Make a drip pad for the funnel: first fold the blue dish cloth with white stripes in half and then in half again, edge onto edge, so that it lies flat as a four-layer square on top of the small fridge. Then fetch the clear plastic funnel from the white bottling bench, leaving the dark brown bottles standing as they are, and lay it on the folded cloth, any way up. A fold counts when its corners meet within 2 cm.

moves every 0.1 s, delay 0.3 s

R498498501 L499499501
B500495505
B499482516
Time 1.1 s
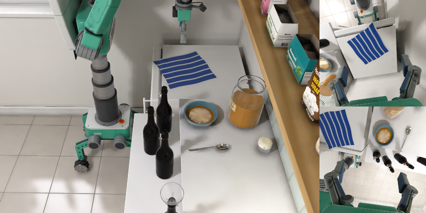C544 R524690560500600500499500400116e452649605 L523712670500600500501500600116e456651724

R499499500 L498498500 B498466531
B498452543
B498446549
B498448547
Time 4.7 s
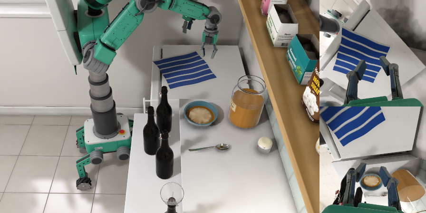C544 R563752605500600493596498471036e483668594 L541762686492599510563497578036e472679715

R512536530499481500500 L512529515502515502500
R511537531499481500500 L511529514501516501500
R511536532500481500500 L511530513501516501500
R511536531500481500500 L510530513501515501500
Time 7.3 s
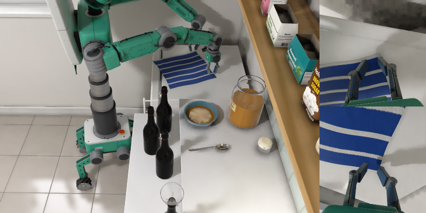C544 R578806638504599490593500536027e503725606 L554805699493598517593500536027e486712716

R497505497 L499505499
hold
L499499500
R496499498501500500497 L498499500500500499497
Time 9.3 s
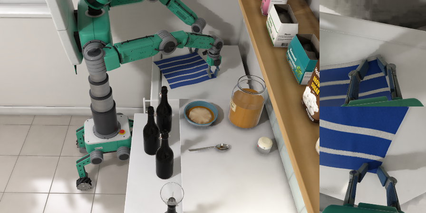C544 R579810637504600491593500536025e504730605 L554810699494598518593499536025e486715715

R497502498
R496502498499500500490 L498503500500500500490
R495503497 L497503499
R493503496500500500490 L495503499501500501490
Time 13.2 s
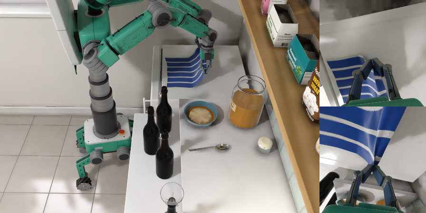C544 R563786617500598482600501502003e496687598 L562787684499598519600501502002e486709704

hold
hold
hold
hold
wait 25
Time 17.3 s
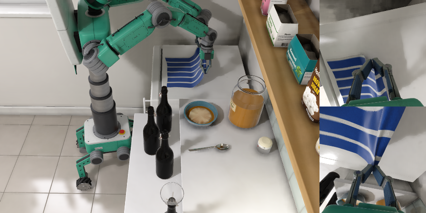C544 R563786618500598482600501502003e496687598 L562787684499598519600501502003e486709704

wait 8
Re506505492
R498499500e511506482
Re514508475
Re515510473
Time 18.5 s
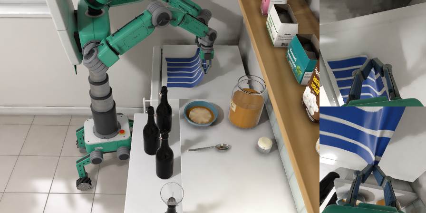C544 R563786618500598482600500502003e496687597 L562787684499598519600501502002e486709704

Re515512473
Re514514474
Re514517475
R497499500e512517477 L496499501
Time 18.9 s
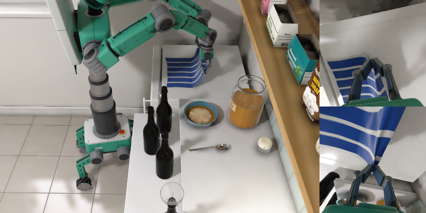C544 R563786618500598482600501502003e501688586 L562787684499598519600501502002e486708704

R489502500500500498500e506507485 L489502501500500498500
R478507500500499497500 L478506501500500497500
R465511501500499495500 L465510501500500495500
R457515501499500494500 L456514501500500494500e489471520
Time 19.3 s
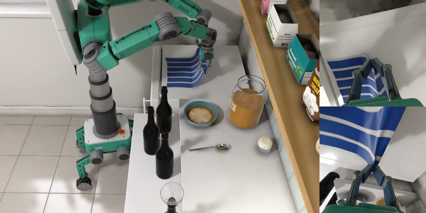C544 R562786618500598482600500502003e505692577 L561787684499598520600501502003e485707705

R454518501499500494500 L452516501500500494500
R454518502499500494500 L453516501499500494500
R454518501499500494500 L454517501499500495500
R456517500499500494500 L455516501500500495500
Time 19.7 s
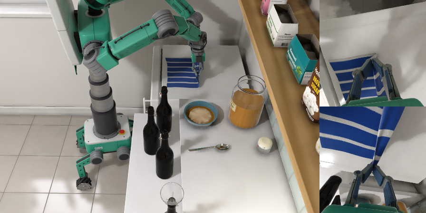C544 R548792618507598482600493502003e500683579 L547793684507598520600493502002e480693712

R465514500499499495500 L463513500500500496500
R474509500e491498519 L473509500500499497500
R487504499500500499500e498501507 L486504500
Re502503500
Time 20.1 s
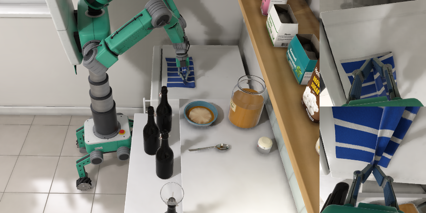C544 R530800618516597481599484503003e492677591 L528800685515597520599484502003e475683709

hold
R499499500
hold
hold
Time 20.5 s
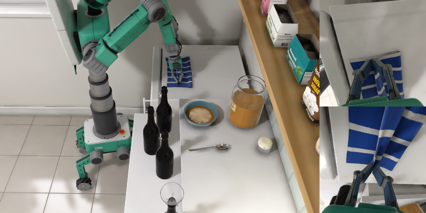C544 R526802618518596480598482503003e491676594 L524802685516597519598483503002e475681707

L500499499
hold
L500499499
L500498499500501499500
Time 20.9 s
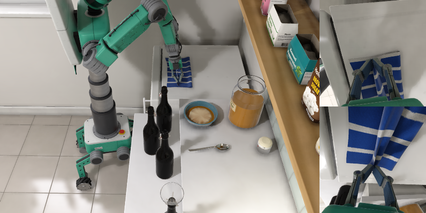C544 R526802618518596480598482503003e491676593 L524802685516597519598483503002e475682707

L499498500
hold
hold
hold
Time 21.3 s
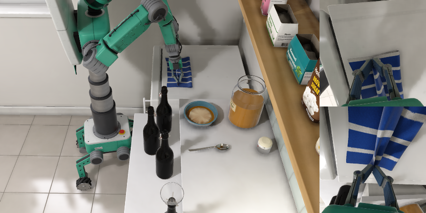C544 R526802618518596480598483503003e491676593 L524802684517597519598482502002e475682707

hold
R490502500499501498500 L491502499500500498500
R482506500499502496500e491500519 L483506499501501496500e498496485
R476507500500501495500e490500520 L478508499501501495500
R478507499500501495525e492501516 L480507499500501495525
R486505499500501497500e496503510 L487504500
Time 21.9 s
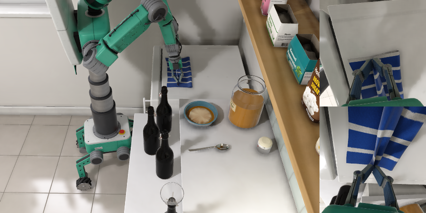C544 R524803618519596479598481502003e488676598 L522803684518596519598481502002e474680704

Re501503502 L495501500
hold
hold
hold
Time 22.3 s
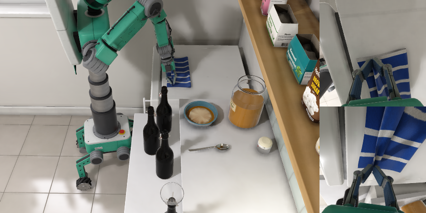C544 R517806618524595479597475501016e485676603 L516806684524595520597475501003e472678696

R498498499
R497499499500500503500 L497500500500500504500
R496501500500500508500 L496501500500500508500
R496503500500500514500 L496502500500500513500
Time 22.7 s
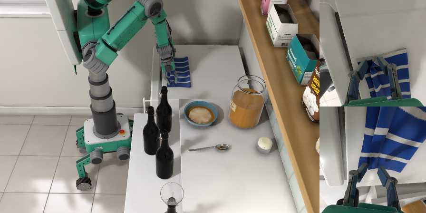C544 R517806618524595479597476501028e485676603 L516806684524595519597476501028e472678697

R494503499500500517500 L494503499500500517500
R490503499500500517500 L490503499499500518500
R486502500500500515500 L486502499499500515500
R478501500500500509500 L478501500500500509500
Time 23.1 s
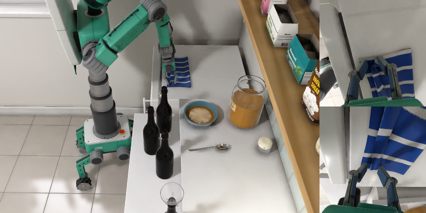C544 R515807618511597479599489501028e495680589 L515807684511597520599489501028e476684709

R473498499 L473498500
R475489500 L474489500
R481479500e493487494 L481480500
R488473500 L488473500
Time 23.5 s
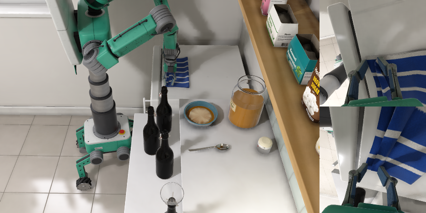C544 R510808618494598479600506501028e500684583 L510808684493598519600507501028e478688714

R493473500500501501500 L493472499500501500500
R497481504501504499500 L500480499500504500500
R500491510502507498500 L505492500500507500500e501503509
R502497516503512496500 L510498500499512500500e504508509
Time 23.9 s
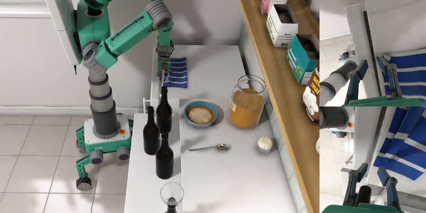C544 R502800618494598479600506501028e495676581 L501800684493598519600507501028e472678715

R504498521505516494500 L513498500499516500500e504508508
R503497523506518493500 L514496500499518500500
R502497523506518493500 L514495499499519500500
R503497523506518493500 L515496499499519500500
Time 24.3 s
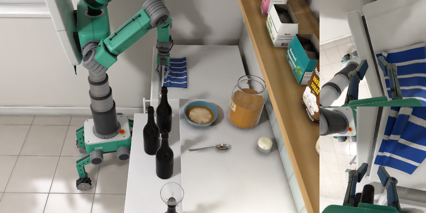C544 R503797622496599483599502488028e492674584 L504797684496598519599506488028e472679717

R503497523506518493500 L515497500499518499500
R503497523506517493500 L515497500499518499500
R502496523506517493500 L515496499499518499503
R503496523506518493500 L514496499499518500500
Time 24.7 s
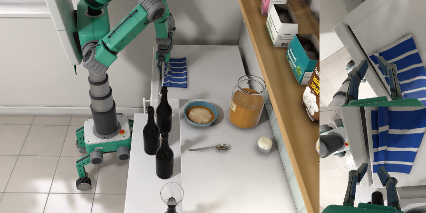C544 R504796632502600492593495463028e487671593 L511796684501598518592506462028e473681720

R503497521505517494500e491501517 L513496499499517500500
R501498513503511496500e506506501 L509497500499511500500
Re519509485
R500499499e525512477
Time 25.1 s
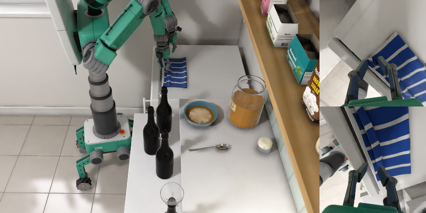C544 R506795642511599498579490440028e480670602 L517795683505599516579505439031e474684723

R500499498e527515474
Re528519473
Re528522472
R500499504502504499503e519518483 L502498499500504499500
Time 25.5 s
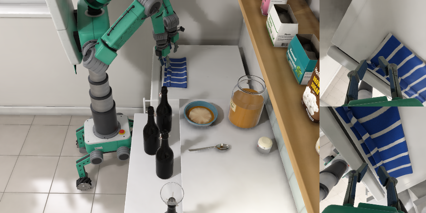C544 R506795644513599499575489435028e488673595 L519794684506599515575505434031e474684724

R502498513504511496503e504507504 L508497499500511499500
R502497521505515494503e495502517 L513496499499516500500
R502496524505517493503e492501522 L514496500499518500500
R502497524506518493500e489500524 L514497501499519500500
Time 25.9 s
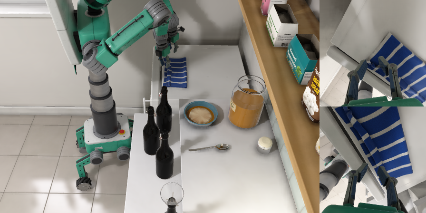C544 R507795645514599500572490432028e495679589 L520794683508599515572504431031e474684724

R503497523506518493500e486498526 L515496500499519499500
R502498523506518493500e489502523 L514496499499518500500
R503497523506518493500e498510517 L515496499499518500500
R503498523506517493500e505516511 L515497499499518499500
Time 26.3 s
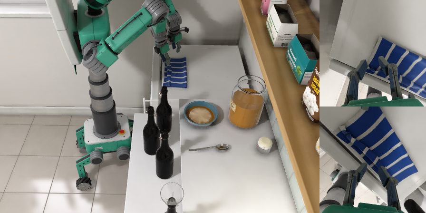C544 R508794655524597503552490415031e489678599 L526793683511599511552504415031e475688728

R503500522506517493500e509521510 L515499498499518499500
R502502522506518493500e509525511 L515501498499518499500
R502503522506518493500e509528513 L513504498499518500500
R502508524505515494500e510534514 L510510499499516500500
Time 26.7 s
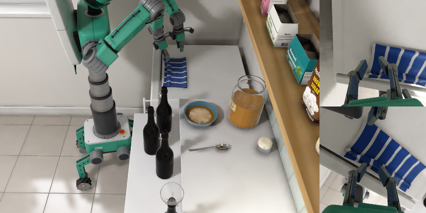C544 R510794665534594503528493404031e490683605 L533793683513599506528502404031e476692731

R502514528504511495500e511542516 L507517499499511500500
R501517527502506497500e511544513 L504521499499507499500
R500516520e509539509 L501517499500503499500
R499510510e506526504 L499509498
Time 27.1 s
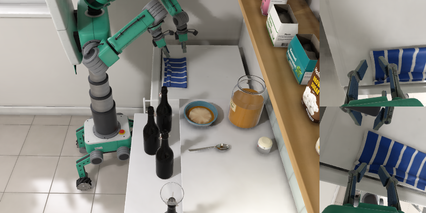C544 R511797675542591500504498400031e493696611 L538796683514599501505501400031e478699733

R499504503e504514500 L499502498
Re502505499
hold
R499499498
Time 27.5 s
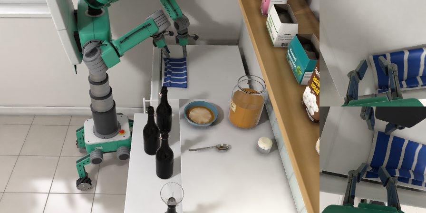C544 R512803683544590499501499400031e496707613 L539803683514599500501500400031e480702732

hold
hold
R500498497
hold
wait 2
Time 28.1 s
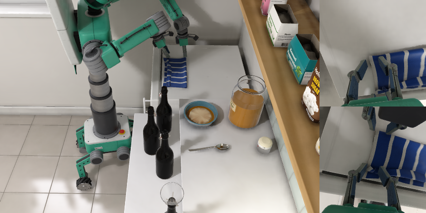C544 R512803683544590500501499400031e496707613 L539803683515599500501500400031e480702732

R502498497501499500500 L498500498500500504500
R505498494501496500504 L498502497500500508500
R509497491500493500500 L499504495500501513500
R512497489500491500507 L499504494500502516500
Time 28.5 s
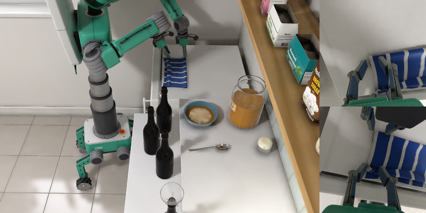C544 R512803683544590500501499400031e496707612 L539803683514599500501500400031e480703732

R514496488501491500500 L498505493500502519500
R514497487501491500500 L497506494500501518500
R512504489500493500500 L495507494500501513500
R509511491500496500500 L494508495500501507500
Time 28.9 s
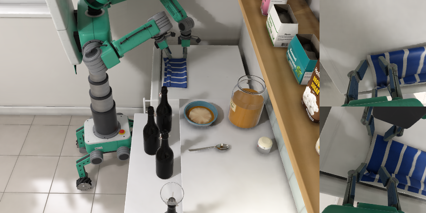C544 R516803679544590505511500401038e499705606 L539805682494600500499500400031e483712727

R504514495e506515497 L495507496500501503500
R500511497500500500503 L496505498
R495507499500500500503
R490501499500500500503 L498501500
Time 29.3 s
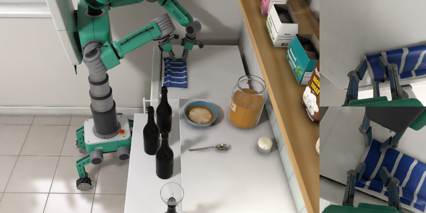C544 R521806675543590509520500402038e502706602 L537808680478597500497500400031e485719723

R486499499500500500503
R484498499500500500503
R484498499500500501500
R484498497500500502500
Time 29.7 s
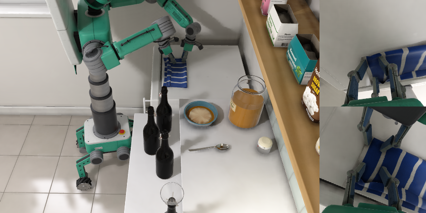C544 R519808675543590509520500402041e502707604 L537809679478597500497500400030e486719723

R486499494499500503500
R489499490499500504500
R494499486499500505497
R498499484499500505496e509502483
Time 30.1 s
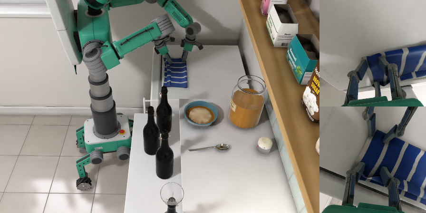C544 R512808674541591509520500402041e501706604 L537809680478597500497500400030e486719723

R500499483499500505500
R500500483499500505500
R500500484499500505500
R501499484499500504500
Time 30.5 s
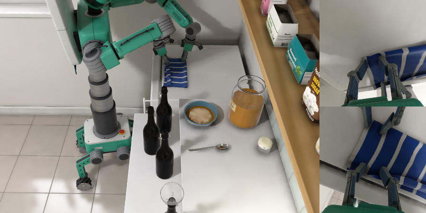C544 R510808669535593507520500402037e504706598 L537809680478597500497500400030e486719723

R501499486499500504500
R500499490
R500499495500500502500
hold
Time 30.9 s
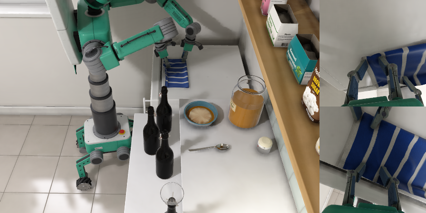C544 R511809663529595506520500402037e506705593 L537809680478597501497500400030e486719723

hold
hold
hold
hold
